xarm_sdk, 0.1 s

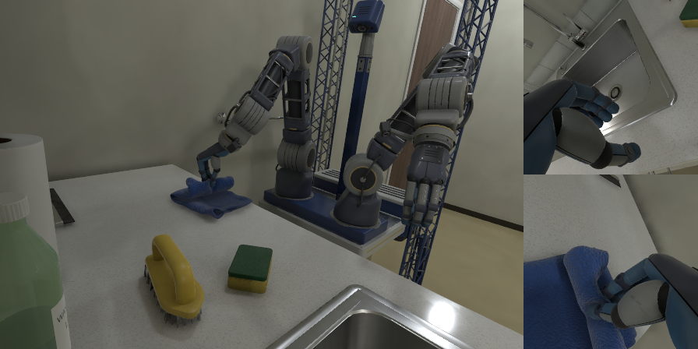R 625 -92 968, 0 0 -100, 50 -87 0, 2, tips 14 29 105, 17 45 106, 1 42 106, -11 38 102. L 560 407 1048, 0 0 -100, -94 -35 0, 40, tips 13 -13 105, 18 -66 105, 3 -66 105, -11 -66 102. Camera 1083 568 1245, -68 -67 -30, -72 69 7
right.set_servo_cartesian([624.5, -92.1, 967.8, 179.9, 0.1, 29.7])
right.set_gripper_position(24)
right.move_thumb(14.0, 29.0, 105.4)
right.move_index(17.4, 45.4, 106.4)
right.move_middle(1.0, 42.3, 106.5)
right.move_ring(-10.9, 37.9, 101.9)
left.set_servo_cartesian([559.6, 406.8, 1048.5, 179.8, 0.1, -69.6])
left.set_gripper_position(425)
left.move_thumb(12.7, -12.7, 104.5)
left.move_index(17.6, -65.8, 105.4)
left.move_middle(3.1, -65.6, 105.3)
left.move_ring(-10.9, -66.0, 102.0)

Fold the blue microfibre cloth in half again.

right.set_servo_cartesian([623.0, -71.9, 955.8, 179.9, 0.2, 31.2])
right.set_gripper_position(0)
right.move_thumb(15.7, 58.8, 92.2)
right.move_index(16.1, 24.9, 97.0)
right.move_middle(3.9, 32.2, 101.1)
right.move_ring(-10.8, 37.7, 101.8)
left.set_servo_cartesian([559.4, 406.8, 1048.5, 179.8, 0.0, -69.6])
left.move_thumb(12.6, -12.8, 104.5)
left.move_index(17.3, -66.0, 105.1)
left.move_middle(3.0, -66.0, 105.3)
left.move_ring(-10.9, -66.1, 102.0)
